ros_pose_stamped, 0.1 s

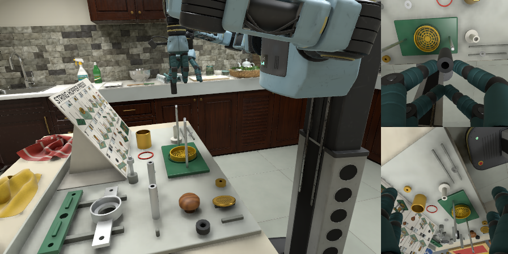R 378 -294 251, 9 24 -97, -94 35 0, 112, tips 18 -66 131, 19 66 131, -19 66 131, -19 -66 131. L 400 -68 280, 0 1 -100, 10 -99 -1, 14, tips 19 16 131, 19 -14 131, -19 -6 130, -19 6 130. Base. Camera 398 680 377, -3 -94 -34, -100 5 -4
right_pose: {position: {x: 0.3775, y: -0.2945, z: 0.2513}, orientation: {x: -0.565, y: 0.814, z: 0.074, w: 0.108}}
right_gripper: {position: 0.1117}
right_thumb: {thumb_x: 0.0181, thumb_y: -0.0663, thumb_z: 0.1310}
right_index: {index_x: 0.0186, index_y: 0.0665, index_z: 0.1308}
right_middle: {middle_x: -0.0186, middle_y: 0.0664, middle_z: 0.1308}
right_ring: {ring_x: -0.0186, ring_y: -0.0664, ring_z: 0.1311}
left_pose: {position: {x: 0.4001, y: -0.0677, z: 0.2800}, orientation: {x: -0.999, y: -0.051, z: 0.001, w: 0.003}}
left_gripper: {position: 0.0139}
left_thumb: {thumb_x: 0.0186, thumb_y: 0.0157, thumb_z: 0.1305}
left_index: {index_x: 0.0186, index_y: -0.0143, index_z: 0.1307}
left_middle: {middle_x: -0.0186, middle_y: -0.0056, middle_z: 0.1304}
left_ring: {ring_x: -0.0186, ring_y: 0.0058, ring_z: 0.1304}
base: {forward: 0.0000, left: 0.0000, turn_left: 0.000}

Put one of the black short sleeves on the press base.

right_pose: {position: {x: 0.3775, y: -0.2941, z: 0.2514}, orientation: {x: -0.565, y: 0.814, z: 0.074, w: 0.108}}
right_thumb: {thumb_x: 0.0181, thumb_y: -0.0662, thumb_z: 0.1311}
right_index: {index_x: 0.0186, index_y: 0.0664, index_z: 0.1309}
right_middle: {middle_x: -0.0186, middle_y: 0.0663, middle_z: 0.1309}
right_ring: {ring_x: -0.0186, ring_y: -0.0663, ring_z: 0.1311}
left_pose: {position: {x: 0.3973, y: -0.0854, z: 0.2704}, orientation: {x: -0.997, y: -0.082, z: -0.001, w: -0.002}}
left_gripper: {position: 0.0000}
left_thumb: {thumb_x: 0.0186, thumb_y: 0.0086, thumb_z: 0.1283}
left_index: {index_x: 0.0186, index_y: -0.0014, index_z: 0.1257}
left_middle: {middle_x: -0.0186, middle_y: 0.0056, middle_z: 0.1249}
left_ring: {ring_x: -0.0186, ring_y: -0.0046, ring_z: 0.1257}
base: {forward: -0.0001, left: 0.0000, turn_left: 0.000}
